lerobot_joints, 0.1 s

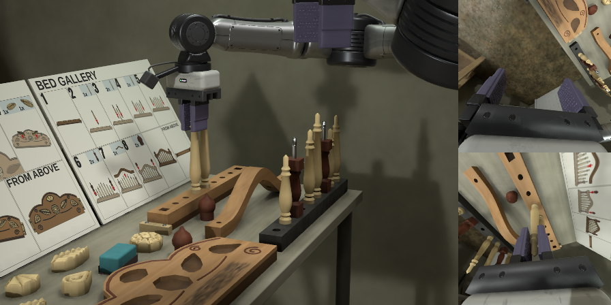R joints 78 67 -72 77 84 -95 -30, 539 -545 171, -1 0 -100, 64 -77 -1, 14. L joints 96 2 -65 89 96 -115 90, 442 -77 364, 0 0 -100, 0 -100 0, 94. Torso joints 337. Base. Camera 729 793 419, -18 -96 -22, -98 19 -1
{"right_j1.pos": 77.8, "right_j2.pos": 66.5, "right_j3.pos": -72.2, "right_j4.pos": 76.7, "right_j5.pos": 84.0, "right_j6.pos": -95.5, "right_j7.pos": -30.4, "right_grip.pos": 15, "left_j1.pos": 95.6, "left_j2.pos": 1.6, "left_j3.pos": -64.9, "left_j4.pos": 89.3, "left_j5.pos": 95.9, "left_j6.pos": -115.2, "left_j7.pos": 90.2, "left_grip.pos": 100, "t1.pos": 337.3, "forward.pos": 0.0, "left.pos": 0.0, "turn_left.pos": 0.0}

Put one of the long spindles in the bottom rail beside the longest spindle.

{"right_j1.pos": 77.7, "right_j2.pos": 66.6, "right_j3.pos": -72.2, "right_j4.pos": 76.8, "right_j5.pos": 84.0, "right_j6.pos": -95.4, "right_j7.pos": -30.3, "right_grip.pos": 38, "left_j1.pos": 95.6, "left_j2.pos": 1.6, "left_j3.pos": -64.9, "left_j4.pos": 89.3, "left_j5.pos": 95.9, "left_j6.pos": -115.3, "left_j7.pos": 90.3, "left_grip.pos": 100, "t1.pos": 337.2, "forward.pos": 0.0, "left.pos": 0.0, "turn_left.pos": 0.0}
